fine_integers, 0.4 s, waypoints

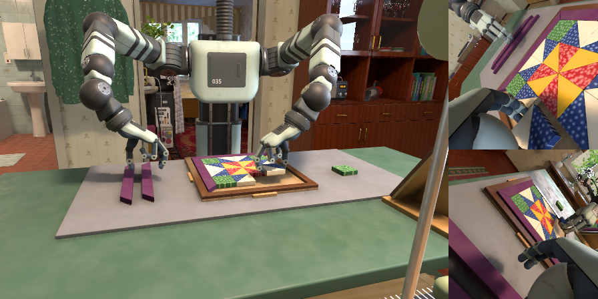R 516 -263 55, 1 0 -100, -11 99 0, 59, tips 13 3 104, 20 75 105, 5 75 105, -8 34 56. L 559 51 51, 0 0 -100, -12 99 0, 45, tips 12 -9 104, 20 -66 105, 5 -66 105, -9 -36 46. Base. Camera 1229 -171 297, -95 14 -28, 14 99 1
51585,-26262,5511,-1675,31245,49,5944,1265,323,10430,1984,7532,10539,542,7522,10500,-841,3372,5554,55919,5101,5130,1932,-31310,64,4494,1233,-891,10449,1967,-6644,10527,539,-6647,10502,-905,-3602,4639,0,0,0

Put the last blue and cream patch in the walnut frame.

51614,-26064,5511,-1639,31272,7,5943,1272,338,10430,1993,7463,10453,541,7504,10498,-840,3377,5532,55948,5299,4930,1934,-31309,60,3046,1379,-2651,10225,1893,-5755,10423,520,-5733,10311,-857,-3558,4673,-13,22,-3
